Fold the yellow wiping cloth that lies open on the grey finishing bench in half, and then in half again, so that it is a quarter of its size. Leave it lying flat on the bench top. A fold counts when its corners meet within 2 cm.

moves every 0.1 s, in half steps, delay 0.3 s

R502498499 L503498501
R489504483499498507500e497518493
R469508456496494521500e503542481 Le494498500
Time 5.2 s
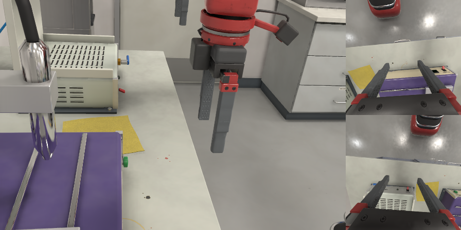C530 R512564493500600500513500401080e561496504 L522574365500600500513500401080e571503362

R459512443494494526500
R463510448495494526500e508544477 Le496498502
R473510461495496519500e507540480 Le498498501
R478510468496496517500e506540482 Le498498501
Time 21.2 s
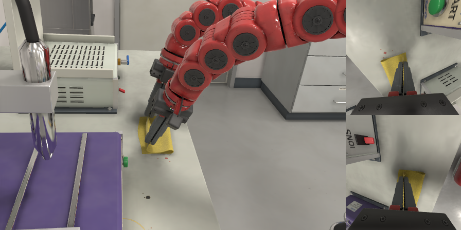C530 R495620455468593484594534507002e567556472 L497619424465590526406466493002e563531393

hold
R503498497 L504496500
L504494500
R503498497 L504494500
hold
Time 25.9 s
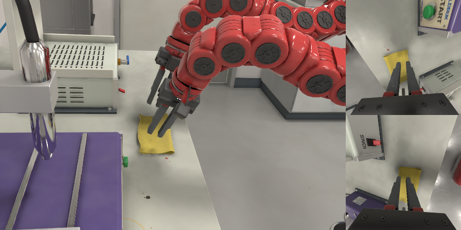C530 R498612457467593484594534506014e570553468 L500612423465590526406466493014e574557401

Le493510479
Le493508477
Le495504476
Le495500476
Le495498476
Le496492476
Le497488477
Le494512492
Le493514483
Le497466488
R502498499500500500512 L503498501500500500503
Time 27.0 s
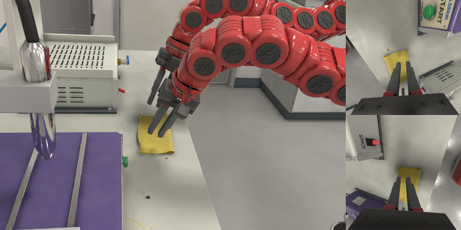C530 R498612457467593484594534506014e570553468 L500612422465590526406466493014e574557401

R505494491497514499500 L511476491
R508490484490536498500 L525440477
R510488461484556498500 L537424454
R511490442481568497500 L543424441
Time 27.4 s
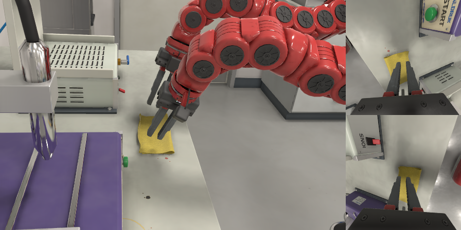C530 R498612456467593484594534506015e570553468 L500613422465590526406466492014e573556400

R509496427481572497500 L544432428
R508500425481574497500 L541440420
R507502428480574498500 L538452419
R510502431480574498500 L535462423e511488305
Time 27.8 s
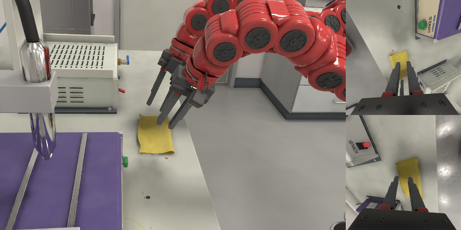C530 R499611449464592487591531472026e573554461 L506600415464589526407464493017e578554401

R511504433479574496500 L530470431
R510508435479574496500 L532466431
R507514439479574496500 L536434429
R509518442481572497500 L538418441
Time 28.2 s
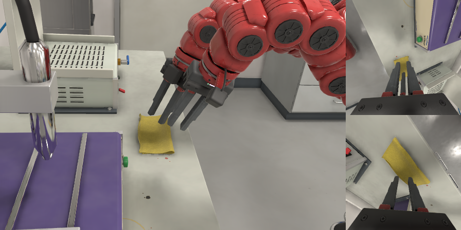C530 R500611437461592493569524431026e576555451 L511596403464590526407465493017e579553395

R508520451482566499500
R508522458484558498500
R506520474487542499500e487498490 Le523434473
R503510486e488496496
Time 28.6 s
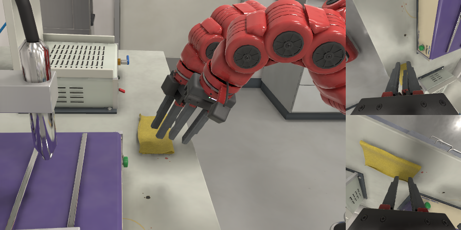C530 R501614425462592499532512406026e575555443 L513595394465590525406466493017e580557377

L499494503
hold
R503496501500500500500 L504494500
R503496501
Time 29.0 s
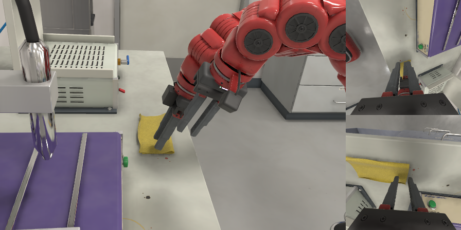C530 R502618421463593502509506401026e573555440 L515590393466590526406466494017e584548368

hold
L501500502
hold
R503500501
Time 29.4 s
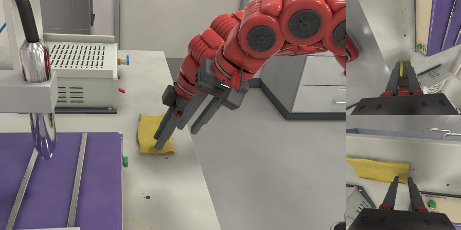C530 R502618421463593502509506401026e573555440 L515589393465590526406465493017e585545368

R504508500498500501500
R506518500
R506526500
R506528500
